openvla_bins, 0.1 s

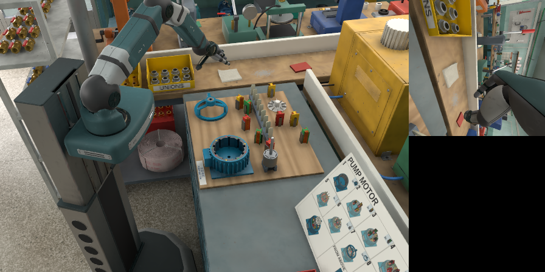R 101 -356 1699, 73 38 57, -22 -66 72, 22, tips 15 21 124, 15 72 126, 6 44 75. Base. Camera 1113, -4 -73 -68

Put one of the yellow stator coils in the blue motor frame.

130 134 128 131 127 142 58 128 128 128 128 128 128 128 128 128 128 128 128
